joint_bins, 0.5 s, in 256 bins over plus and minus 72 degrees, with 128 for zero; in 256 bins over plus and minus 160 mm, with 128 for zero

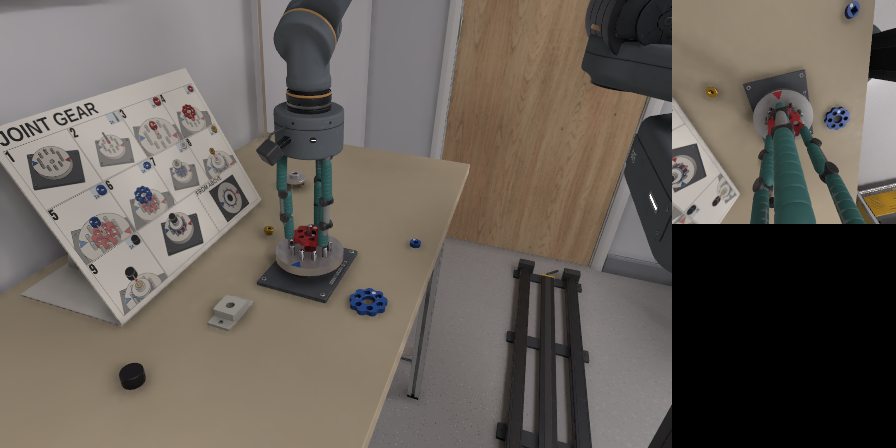R joints 40 -54 53 95 -10 37 64, 570 -8 78, 0 0 -100, -86 -50 0, 51. Torso joints 882. Base. Camera 299 591 464, 31 -81 -50, -93 -37 2

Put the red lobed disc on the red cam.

127 128 129 128 126 128 132 95 128 128 128 128
